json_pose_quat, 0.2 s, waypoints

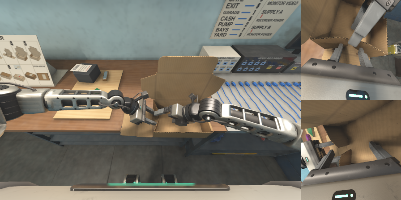R 356 -76 50, 28 56 -78, -3 -80 -59, 108. L 357 -17 42, -1 -72 -70, -100 2 0, 48. Base. Head 0 52. Camera 114 0 495, 62 0 -79, 0 -100 0
{"right": {"position": [0.356, -0.076, 0.050], "rotation": [0.307, -0.941, 0.057, -0.132], "gripper": 0.108}, "left": {"position": [0.357, -0.017, 0.042], "rotation": [0.276, 0.646, -0.657, 0.274], "gripper": 0.048}, "base": [0.000, 0.000, 0.000], "head": [-0.002, 0.906]}

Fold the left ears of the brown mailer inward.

{"right": {"position": [0.356, -0.067, 0.028], "rotation": [0.173, -0.975, 0.041, -0.131], "gripper": 0.110}, "left": {"position": [0.358, -0.017, 0.042], "rotation": [0.277, 0.647, -0.655, 0.275]}}
